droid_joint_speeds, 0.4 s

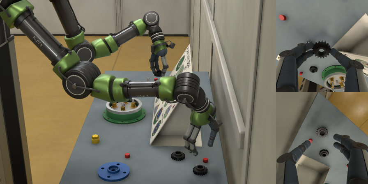R joints 9 37 61 33 -74 123, 728 -264 101, 0 0 -100, -70 -71 0, 58, tips 0 -38 146, 12 37 147, -12 37 147. L joints 28 11 103 40 -102 113, 512 371 111, 0 0 -100, 61 -79 0, 41, tips 0 29 145, 12 -29 146, -12 -29 147. Torso joints 668. Base. Camera 748 -1570 852, -16 91 -39, 99 16 -2

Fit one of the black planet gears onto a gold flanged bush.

[0.00, 0.00, -0.01, 0.00, 0.00, 0.00, 0.53, 0.000, 0.000, 0.000, 0.000, 0.000, 0.000, 0.000, 0.000, 0.000, -0.11, -0.32, 0.40, 0.07, -0.20, -0.09, 0.80, 0.000, 0.000, 0.000, 0.000, 0.000, 0.000, 0.000, 0.000, 0.000, 0.000, 0.000, 0.000, 0.000]
